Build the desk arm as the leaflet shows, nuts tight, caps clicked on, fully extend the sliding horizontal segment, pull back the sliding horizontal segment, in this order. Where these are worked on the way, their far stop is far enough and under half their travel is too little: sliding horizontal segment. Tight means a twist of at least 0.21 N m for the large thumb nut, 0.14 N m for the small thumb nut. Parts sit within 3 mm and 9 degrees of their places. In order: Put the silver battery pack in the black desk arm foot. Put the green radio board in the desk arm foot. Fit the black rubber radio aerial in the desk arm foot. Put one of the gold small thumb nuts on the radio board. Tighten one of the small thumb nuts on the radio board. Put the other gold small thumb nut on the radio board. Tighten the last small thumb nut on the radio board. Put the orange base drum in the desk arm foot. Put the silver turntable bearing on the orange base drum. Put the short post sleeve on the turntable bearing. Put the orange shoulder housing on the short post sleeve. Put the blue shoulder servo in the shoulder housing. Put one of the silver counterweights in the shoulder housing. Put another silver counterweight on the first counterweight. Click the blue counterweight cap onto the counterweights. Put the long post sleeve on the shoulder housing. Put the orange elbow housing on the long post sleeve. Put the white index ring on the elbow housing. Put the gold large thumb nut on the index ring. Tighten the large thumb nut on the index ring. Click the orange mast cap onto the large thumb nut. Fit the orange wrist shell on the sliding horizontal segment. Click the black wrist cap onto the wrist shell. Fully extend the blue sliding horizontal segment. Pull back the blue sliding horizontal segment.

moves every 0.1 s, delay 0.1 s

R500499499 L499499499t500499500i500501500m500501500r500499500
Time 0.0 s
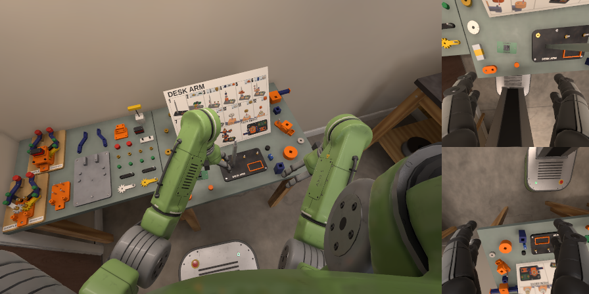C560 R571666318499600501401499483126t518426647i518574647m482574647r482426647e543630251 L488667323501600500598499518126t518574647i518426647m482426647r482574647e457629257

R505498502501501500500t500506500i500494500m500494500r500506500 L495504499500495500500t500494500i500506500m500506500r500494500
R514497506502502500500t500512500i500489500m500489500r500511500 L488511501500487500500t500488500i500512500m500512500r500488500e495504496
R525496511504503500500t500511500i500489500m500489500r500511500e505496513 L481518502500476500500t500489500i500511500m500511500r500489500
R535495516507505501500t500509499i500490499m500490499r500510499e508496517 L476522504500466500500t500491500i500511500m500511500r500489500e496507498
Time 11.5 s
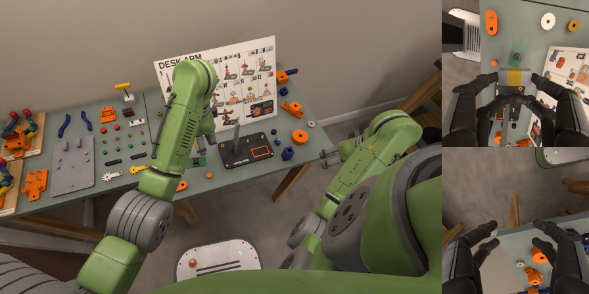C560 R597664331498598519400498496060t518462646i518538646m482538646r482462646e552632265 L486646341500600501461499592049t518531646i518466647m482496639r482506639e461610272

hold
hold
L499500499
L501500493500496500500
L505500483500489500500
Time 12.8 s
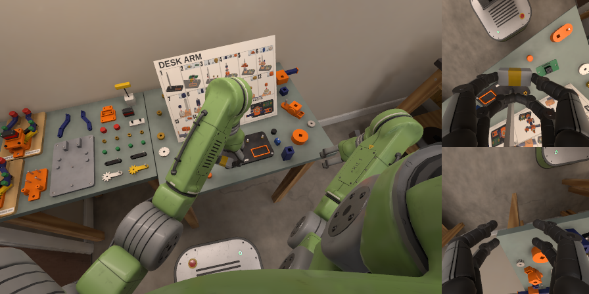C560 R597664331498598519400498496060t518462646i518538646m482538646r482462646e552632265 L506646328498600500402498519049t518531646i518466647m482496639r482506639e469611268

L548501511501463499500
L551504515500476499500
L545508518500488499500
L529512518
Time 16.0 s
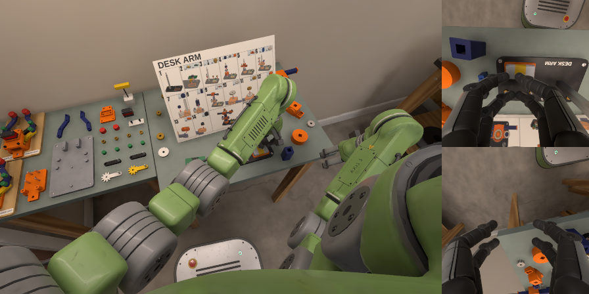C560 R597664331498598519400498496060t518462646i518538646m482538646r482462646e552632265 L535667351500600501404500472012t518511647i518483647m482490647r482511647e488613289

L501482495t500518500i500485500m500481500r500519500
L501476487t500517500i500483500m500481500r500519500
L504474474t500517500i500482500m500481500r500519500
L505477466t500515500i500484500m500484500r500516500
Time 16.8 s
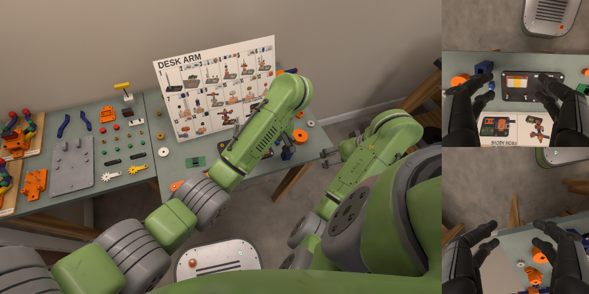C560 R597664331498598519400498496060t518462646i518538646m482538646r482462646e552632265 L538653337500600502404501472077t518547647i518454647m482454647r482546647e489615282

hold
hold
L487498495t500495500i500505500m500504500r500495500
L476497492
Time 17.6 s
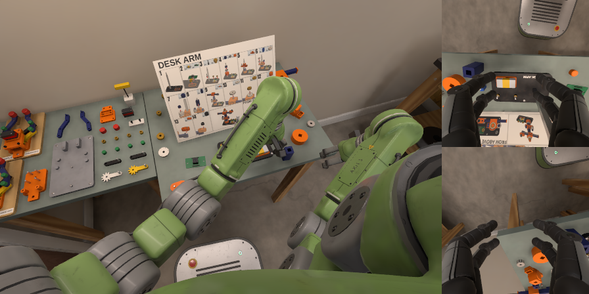C560 R597664331498598519400498496060t518462646i518538646m482538646r482462646e552632265 L529652335500600502404501472064t518540647i518460647m482459647r482540647e482618278

L486498496t500499500i500501500m500502500r500499500
L485498496i500499500m500499500r500501500
L485498496
L486498496
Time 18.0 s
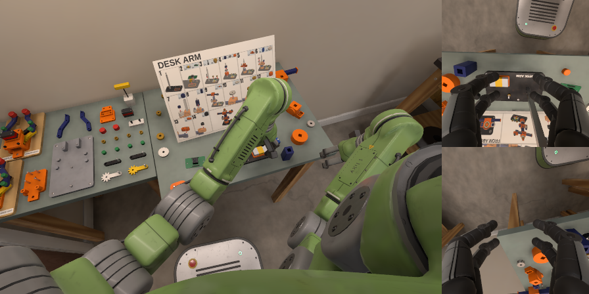C560 R597664331497598519400498496060t518462646i518538646m482538646r482462646e552632265 L523652333500600501404501472058t518537647i518463647m482463647r482537647e478618275

L484497496
L481497495
L479498494
L478498494
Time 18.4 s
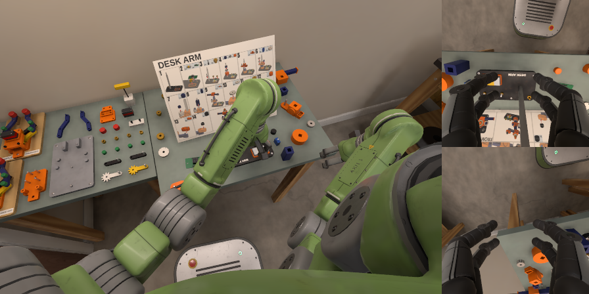C560 R597664331497598519400498496060t518462646i518538646m482538646r482462646e552632265 L517651332500600501404501472059t518538647i518462647m482462647r482538647e473617272

L478498495
L476497494
L462497491
L447496488
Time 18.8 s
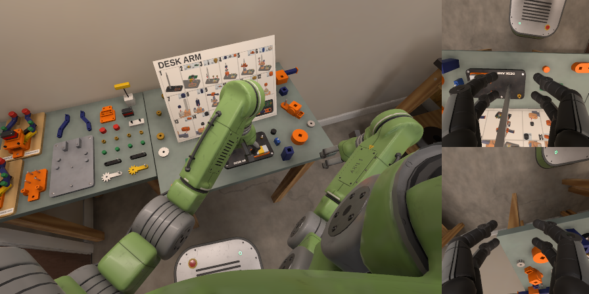C560 R597664331497598519400498496060t518462646i518538646m482538646r482462646e552632265 L507650330500600502404501472059t518538647i518462647m482462647r482538647e467616267

L437495488
L437495491
L448497495
L461499498
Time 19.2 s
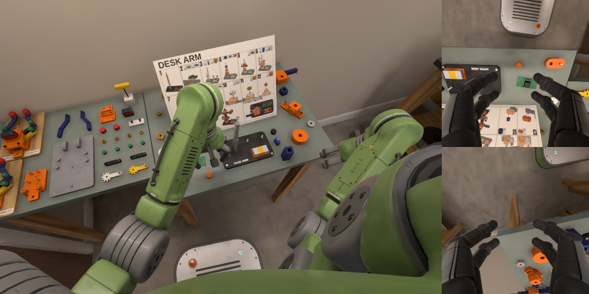C560 R597664331497598519400498496060t518462646i518538646m482538646r482462646e553632265 L483648326501600502404501472059t518538647i518462647m482462647r482538647e456615258

Re500501500 L467499500e490489490
L469499500
L469499500
L468500501
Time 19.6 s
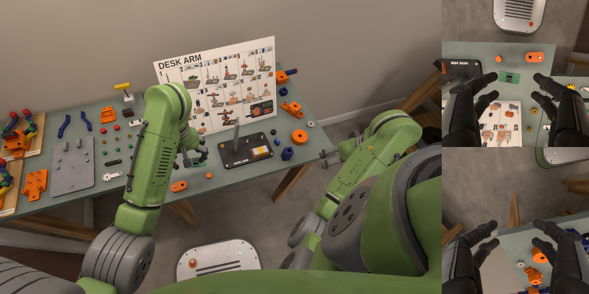C560 R597665331497598519400498496060t518462646i518538646m482538646r482462646e552633265 L469649326500600501404501472059t518538647i518462647m482462647r482538647e452613254

L468500503
L468500504e494503502
L469500504
L470500504
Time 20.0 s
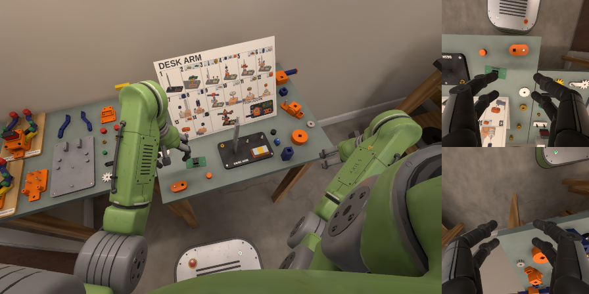C560 R597664331498598519400498496060t518462646i518538646m482538646r482462646e553633265 L457648328500600501404501472059t518538647i518462647m482462647r482538647e450613255

L469500504
L467499504
L457499505
L446499507
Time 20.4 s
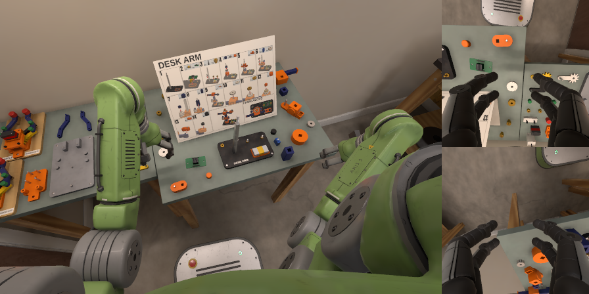C560 R597664331498598519400498496060t518462646i518538646m482538646r482462646e552633265 L443648330500600501404501472059t518538647i518462647m482462647r482538647e447612257

L438499509
L438499510
L440499509
L444499507
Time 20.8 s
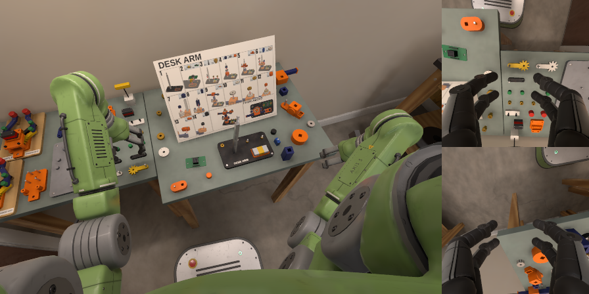C560 R597664331498598519400498496060t518462646i518538646m482538646r482462646e553633265 L419648334501600501404501472059t518538647i518462647m482462647r482538647e439609264

L454499505
L465498503e486494510
Re500500500 L480498501e492493505
hold
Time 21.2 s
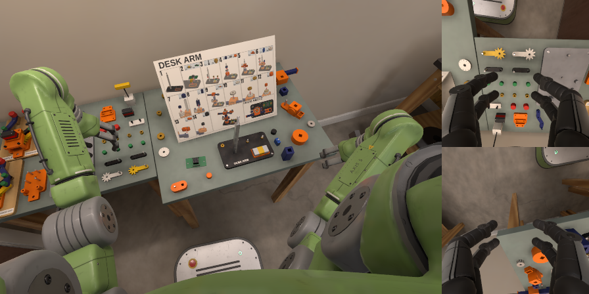C560 R597664331498598519400498496060t518462646i518538646m482538646r482462646e553633265 L402648336501600501404501472059t518538647i518462647m482462647r482538647e434607268

L500500499
hold
hold
hold
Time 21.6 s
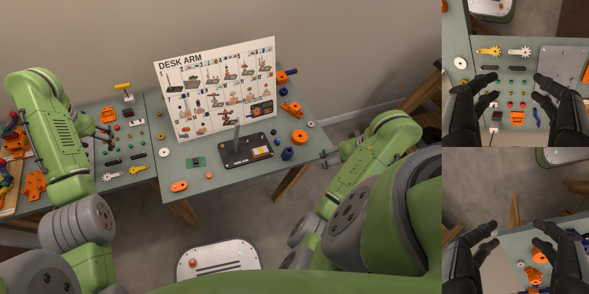C560 R597665331498598519400498496060t518462646i518538646m482538646r482462646e553633265 L401648336500600501404500472059t518538647i518462647m482462647r482538647e433607268

R493495508501500500500
R486490519502500500500
R479485530503500500500
R474482538504501500500
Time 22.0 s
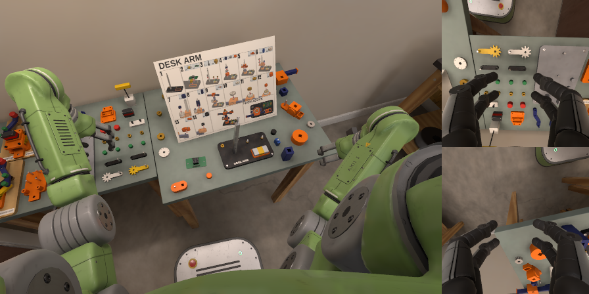C560 R594662336498598520400499496060t518462646i518538646m482538646r482462646e553633268 L401648336500600501404500472059t518538647i518462647m482462647r482538647e434607268

R468479540505501500500
R462476538506501500500
R454474532507501501500
R449473526508501501500
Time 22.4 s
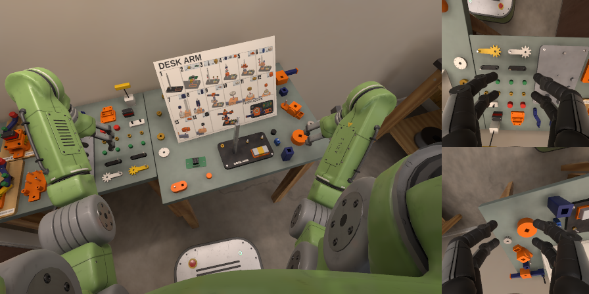C560 R580653352499596527400500497060t518462646i518538646m482538646r482462646e553631275 L401649336500600501404500472059t518538647i518462647m482462647r482538647e434607268

R447472519508501501500
R447470514508501501500
R446470512508501501500
R445472511508501501500
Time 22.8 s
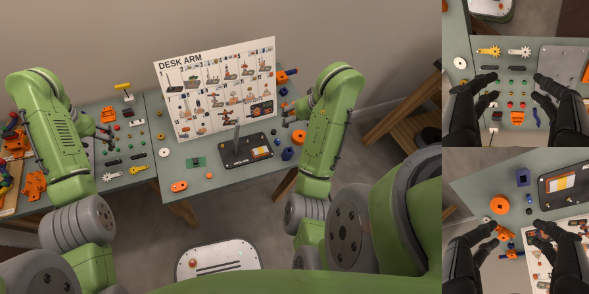C560 R558642360499593537400499499060t518462646i518538646m482538646r482462646e548630278 L401648336500600501404500472059t518538647i518462647m482462647r482538647e434607268

R444472511508500501500
R444472509508500501500
R445472506508501501500
R446472501507501501500
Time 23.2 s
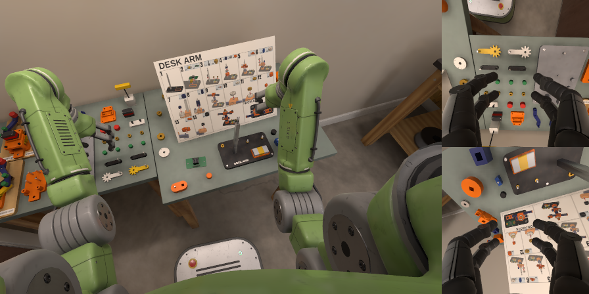C560 R535631365500588547400499500060t518462646i518538646m482538646r482462646e541628282 L401649336500600501404500472059t518538647i518462647m482462647r482538647e434607268

R446473494507500501500
R446473486507500501500
R448476477506500501500
R454479473504500501500
